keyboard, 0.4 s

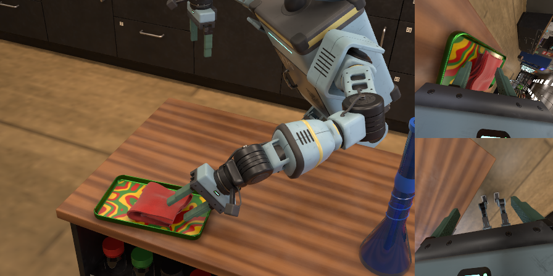R -13 686 1473, 0 100 0, -35 0 94, 110. L -55 844 918, -78 62 -1, -62 -78 0, 51. Camera 891, 1 57 82, 100 -1 0

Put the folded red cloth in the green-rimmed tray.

L> d12 r9 w3 e3 z5
